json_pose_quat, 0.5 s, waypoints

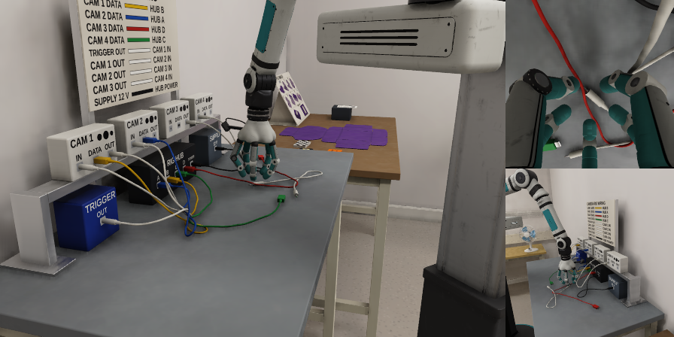R 591 96 41, 2 5 -100, -29 -96 -5, 49, tips 0 -32 147, 31 -10 147, 19 26 147, -19 26 147, -31 -10 147. Base. Camera -434 651 401, 84 -45 -29, -47 -88 0
{"arm": {"position": [0.591, 0.096, 0.041], "rotation": [0.027, -0.989, 0.147, -0.005], "gripper": 0.049, "thumb": [0.000, -0.032, 0.147], "index": [0.031, -0.010, 0.147], "middle": [0.019, 0.026, 0.147], "ring": [-0.019, 0.026, 0.147], "little": [-0.031, -0.010, 0.147]}, "base": [0.000, 0.000, 0.000]}

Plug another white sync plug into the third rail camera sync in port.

{"arm": {"position": [0.590, 0.095, 0.039], "rotation": [0.108, -0.987, 0.122, -0.011], "gripper": 0.044, "thumb": [0.000, -0.029, 0.147], "index": [0.028, -0.010, 0.147], "middle": [0.018, 0.025, 0.147], "ring": [-0.018, 0.025, 0.147], "little": [-0.028, -0.009, 0.147]}}
